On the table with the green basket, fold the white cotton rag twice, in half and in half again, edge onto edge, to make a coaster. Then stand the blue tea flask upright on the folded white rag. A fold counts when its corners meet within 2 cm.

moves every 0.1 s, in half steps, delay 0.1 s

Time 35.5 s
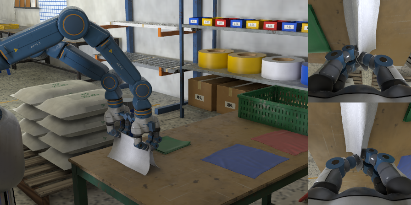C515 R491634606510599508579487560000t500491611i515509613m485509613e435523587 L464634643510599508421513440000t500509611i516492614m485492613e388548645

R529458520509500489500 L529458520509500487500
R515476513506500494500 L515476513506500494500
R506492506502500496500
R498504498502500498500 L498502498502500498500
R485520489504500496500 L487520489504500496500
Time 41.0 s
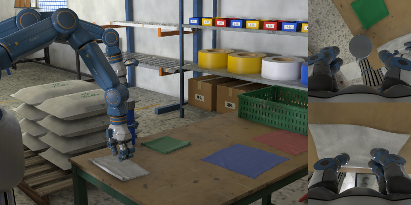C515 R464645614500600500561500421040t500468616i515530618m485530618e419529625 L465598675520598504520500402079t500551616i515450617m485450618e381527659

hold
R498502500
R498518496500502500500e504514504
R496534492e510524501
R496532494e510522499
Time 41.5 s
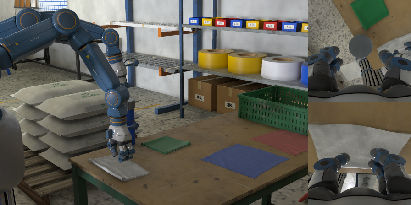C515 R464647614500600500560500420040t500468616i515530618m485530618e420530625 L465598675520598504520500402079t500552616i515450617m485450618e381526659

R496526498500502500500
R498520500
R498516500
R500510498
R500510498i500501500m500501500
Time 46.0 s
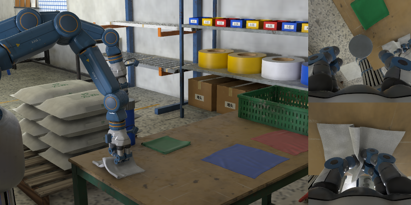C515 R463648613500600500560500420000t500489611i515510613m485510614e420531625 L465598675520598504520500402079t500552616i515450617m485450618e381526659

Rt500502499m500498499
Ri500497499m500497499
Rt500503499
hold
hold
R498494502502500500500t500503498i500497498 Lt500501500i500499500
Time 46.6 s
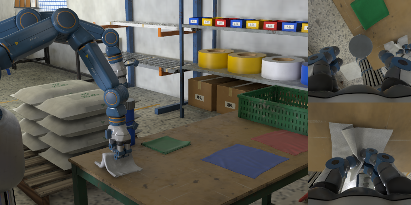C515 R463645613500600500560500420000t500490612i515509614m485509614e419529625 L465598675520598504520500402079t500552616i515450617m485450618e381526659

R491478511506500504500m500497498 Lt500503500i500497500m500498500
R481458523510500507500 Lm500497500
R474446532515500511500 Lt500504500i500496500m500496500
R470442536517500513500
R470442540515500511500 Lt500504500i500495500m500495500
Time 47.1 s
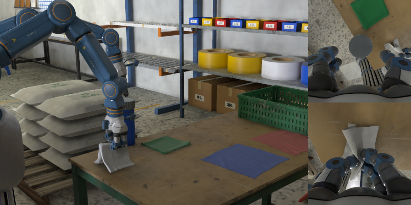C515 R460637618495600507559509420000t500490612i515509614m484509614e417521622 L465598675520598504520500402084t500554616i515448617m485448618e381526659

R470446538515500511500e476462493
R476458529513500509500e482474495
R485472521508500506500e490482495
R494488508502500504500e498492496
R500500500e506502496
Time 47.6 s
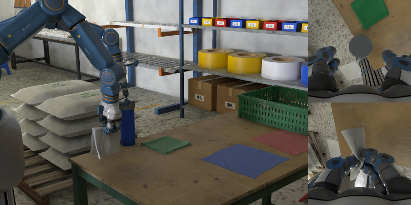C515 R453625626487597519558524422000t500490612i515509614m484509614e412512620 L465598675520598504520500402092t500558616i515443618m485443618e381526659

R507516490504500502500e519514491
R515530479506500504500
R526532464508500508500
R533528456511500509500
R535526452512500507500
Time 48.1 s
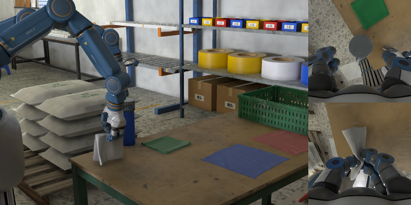C515 R456630622482596523557529423000t500490612i515509614m484509614e419517616 L465598675520598504520500402093t500558616i515443618m485443618e381526659

R535526452512500507500
R533530454510500507500
R531536456508500508500
R530538458508500506500
R530540458508500506500
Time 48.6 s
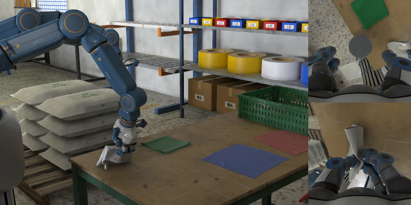C515 R467640608474591533554542427000t500490612i515509614m484509614e432529604 L465598675520598504520500402093t500558616i515443618m485443618e381526659

R530540460510500505500
R528536462508500506500
R520524471506500504500
R511512483504500502500t500502499i500498499m501498499
R506502494t500501500i500499500m501499500e502512500
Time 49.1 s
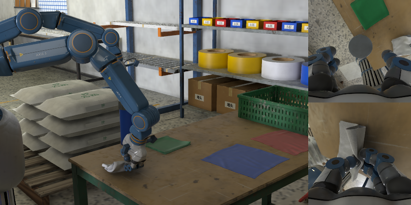C515 R474649599470587540552550431000t500490612i515509614m484509614e440544594 L466598675520598504520500402093t500558616i515443618m485443618e381526659

R504496496t500500501
R502494498t500498501i500501501m500502501
R500494496t500494503i500505502m500505502
R500494498t500489503i500510502m500510502
R502492498t500493503i500507502m500507502
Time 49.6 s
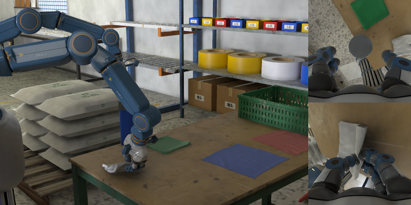C515 R475648598470587540552550431002t500487614i515511615m485512616e440545593 L465598675520598504520500402093t500558616i515443618m485443618e381526659

R500486500498500498500t500491502i500510502m500509502
R498478502494500494500t500496501i500505501m500505501
R492460506487500491500t500493500i500507500m500507500
R489444513481500487500t500498500i500502500m500503500
R489444513481500485500t500494500i500506500m500506500
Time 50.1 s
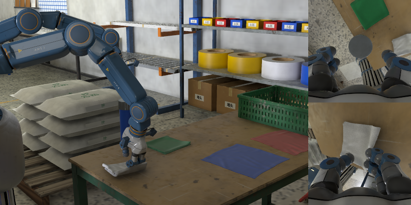C515 R474641599475591534554542427022t500477616i515521617m485521617e438538596 L466598675520598504520500402093t500558616i515443618m485443618e381526659

R491454511485500487500t500496500
R496474504492500494500
hold
R500500500498500500500
hold
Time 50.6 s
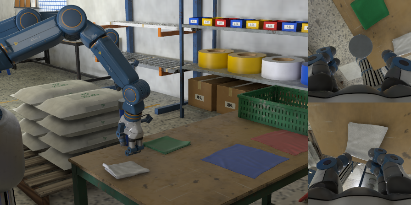C515 R473633601481595525557531424031t500472616i515526617m485526617e431526603 L465598675520598504520500402093t500558616i515443618m485443618e381526659

hold
hold
hold
R511490485498500498500t500499500i500501500m500501500 L500524498502500498500
R526480468496500496500 L500550498502500496500
R539472450494500494500t500499500 L502560498502500496500i500501500m500501500
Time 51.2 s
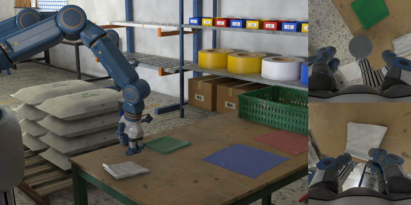C515 R473632600482595524557530424032t500472616i515526617m485526617e431525603 L465600675521598504520500402093t500558616i515443617m485443618e381527658

R550464437490500493500t500498500i500502500m500502500e507502486 L504560498500500496500t500498500i500502500m500502500
R556460431487500491500e507504486 L506558500500500496500m500501500
R556460431487500491500t500498500i500502500m500502500 L508550504t500493501i500506501m500505501
R556460429489500491500 L508534502t500497500i500504500m500504500
R558460428489500491500i500502500m500502500 L506520500t500496500
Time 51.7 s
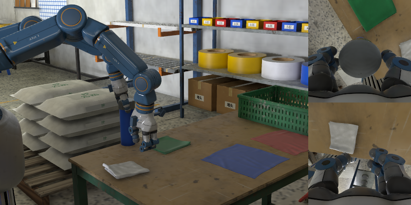C515 R485623585488598516559520421035t500470616i515528617m485528617e433526598 L467615675523597505520500402090t500557616i515444617m485444618e384535659

R558458426487500491500t500499500 Lt500500499i500500499m500500499
R556458431487500491500t500498500 Lt500497500i500504500m500504500
R552462435489500491500i500501500 Lt500496500i500505500m500504500
R545468441492500492500t500499500 Lt500495500i500505500m500505500
R534478458494500494500 Li500505500m500504500
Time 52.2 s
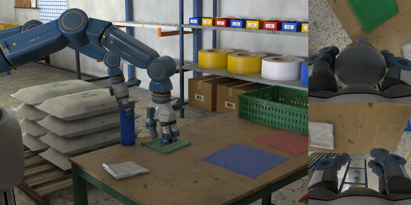C515 R503611563497600504560505420039t500468616i515530617m485530617e437529588 L468619675524597505520500402079t500551616i515450617m485449618e384537659

R521486475496500496500 Lt500496500i500505500m500505500
R509492489 Lt500498500i500501500m500501500
Lt500493500i500505500m500505500
Lt500498500i500501500m500502500
Lt500497500i500503500m500503500
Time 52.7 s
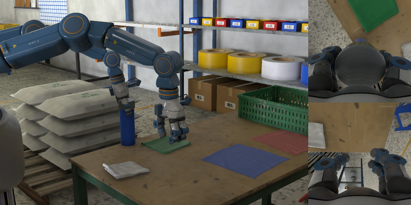C515 R508608556500600501560501420040t500468616i515531617m485530617e439532583 L468619675524597505520500402069t500546616i515455617m485454618e384537659

Lt500491498i500508499m500508499
Lt500486497i500512498m500512498
Lt500488497m500510498
Lt500501500i500500501m500499500
Lt500499500i500501500m500501500
Lt500495500i500504500m500503500
Lt500488498i500509498m500508499
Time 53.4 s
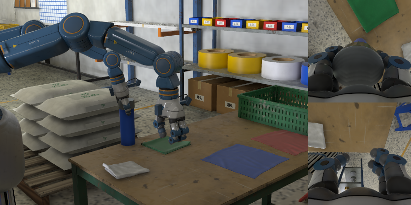C515 R508608557500600501560501420040t500468616i515531617m485530617e439532583 L468619675524597505520500402055t500539615i516461617m484461617e384537659

Lt500483495i500513497m500513497
hold
Lt500483495i499514497m501514497
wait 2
L500492500
L500484500
L500464498
L498448498t500484495i499512497m501512497
L498444498
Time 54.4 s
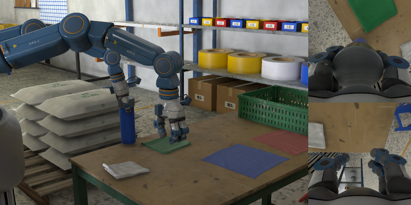C515 R508608557500600501560501420040t500468616i515531617m485530617e439532583 L468616675524597505520500402053t500538616i516463617m484462617e384535659

L498452498t500485495
L500472500
L500490500
hold
hold
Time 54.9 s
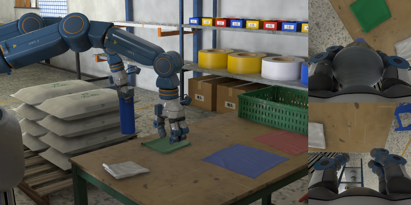C515 R508608557500600501560501420040t500468616i515531617m485530617e439532583 L468607675524597505520500402053t500538615i516463617m484462617e382531658

hold
hold
R498498498 L498496498
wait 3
L499496478500502500500
L499498454500506500500
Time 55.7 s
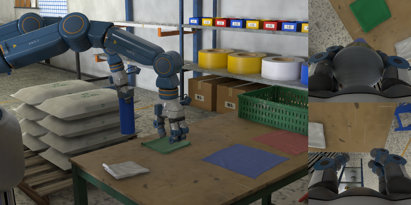C515 R508608556500600501560500420040t500468616i515531617m485530617e438531583 L468607675524597505520500402053t500538615i516463617m484462617e382530658

L500498430500508500500
L501498416500510500500
L503496408500512500500
L503498408500512500500
L500498406500510500500
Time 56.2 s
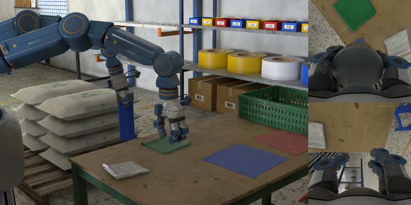C515 R508608556500600501560501420040t500468616i515531617m485530617e438531583 L468607656524597503512500401053t500538615i516463617m484462617e383527649

L500498406500510500500
L502498406500512500500
L502500406500512500500
L502498406500512500500
L501498408500512500500
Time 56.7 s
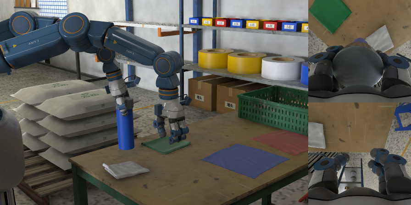C515 R508608556500600501560500420040t500468616i515531617m485530617e438531583 L469607630524597500501500400053t500538615i516463617m484462617e383528636

L501498414500510500500i498512497m502512497
R498498500 L501498422500508500500
L501498444500506500500
L500498466500504498500
L499498484
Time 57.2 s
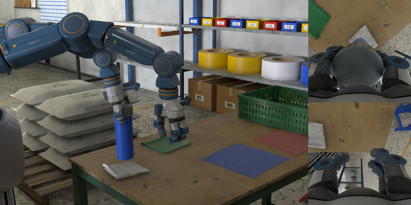C515 R508608556500600501560501420040t500468616i515531617m485530617e438531583 L469608609524597499493500400053t500538615i516463617m485462617e383534625

hold
hold
hold
L502518500
L502538500
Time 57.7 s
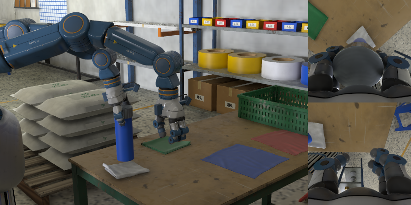C515 R508608557500600501560501420040t500468616i515531617m485530617e438531583 L469608606524597498492500400053t500538615i516463617m485462617e383534623

L502538500
L502524500
L498520500
L498516500
L498510500
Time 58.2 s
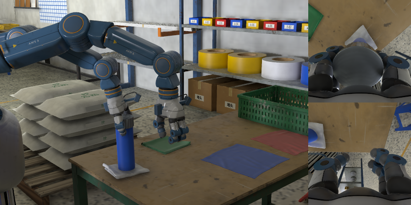C515 R508608557500600501560501420040t500468616i515531617m485530617e438531583 L470617606524597498492500400053t500538615i516463617m485462617e385540623

hold
hold
hold
L500500498t500490498i498508499m502508499
Lt500498500i500502500m500502500
Lt500501500i500499500m500499500
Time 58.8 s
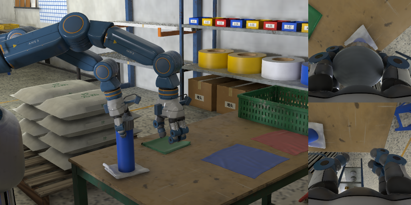C515 R508608557500600501560501420040t500468616i515531617m485530617e438531583 L470618606524597498492500400053t500538616i516463617m485462617e385541623

Lt500501500i500499500m500499500
Lt500501500i500499500m500498500
Lm500499500
Lt500503500i500496500m500496500
hold
Lt500503499i499496499m500498500
Lt500502500i500498500
Lt500504500i500497500m500498500
Li500497500m500497500
Lt500503500
hold
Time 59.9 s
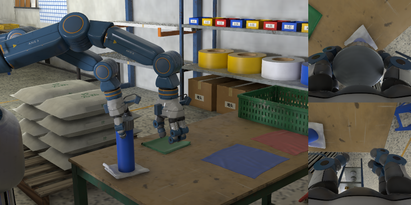C515 R508608557500600501560501420040t500468616i515531617m485530617e438531583 L470618606524597498492500400067t500546616i516455617m484456617e385541623

Lt500504500i500497500m500496500
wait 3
Lt500503500i500496500m500497500
Lt500503500
hold
hold
L498496500t500503500i500497500m500497500
L496490500
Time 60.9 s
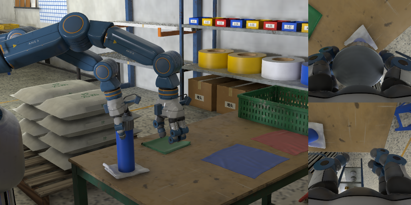C515 R508608557500600501560501420040t500468616i515531617m485530617e438531583 L470618606524597498492500400080t500552616i516449617m484450617e385541623

L494480500t500503500i500497500m500496500
L492464500t500504500i500496500m500496500
L490448501
L490436501t500504500i500496500m500496500
L490430503t500503500m500496500
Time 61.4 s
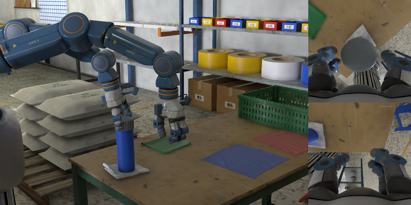C515 R508608557500600501560501420040t500468616i515531617m485530617e438531583 L468609606524597498492500400089t500557616i516445617m484445617e383534623

L483426509t500503500i500497500
L469430520
L446448537
L427466550
L423474553
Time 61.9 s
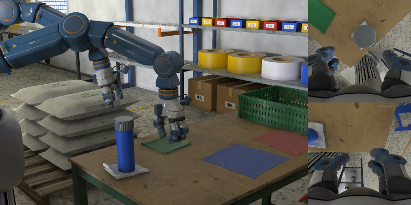C515 R508608556500600501560501420040t500468616i515531617m485530617e438531583 L458592613525597498492500400095t500560616i516442617m484442618e375515627

L431478548e452434541
L448484537500500502500e466456534
L467488524
Re498504508 L485494511
hold
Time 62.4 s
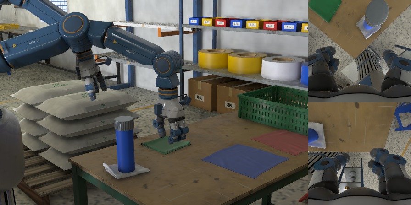C515 R508607557500600501560501420040t500468616i515531617m485530617e438531583 L444587623525597498491500400096t500560616i516442617m484442618e364499636

hold
hold
L500500498
hold
hold
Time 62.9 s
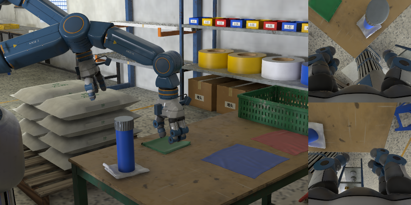C515 R508607557500600501560500420040t500468616i515531617m485530617e439532584 L444587623524597498492500400096t500560616i516442617m484442618e363499636

hold
hold
hold
hold
hold
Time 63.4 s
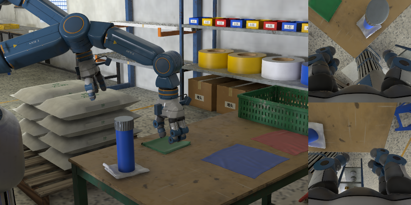C515 R508608557500600501560501420040t500468616i515531617m485530617e439532584 L444587623524597498492500400096t500560616i516442617m484442618e364499636

done
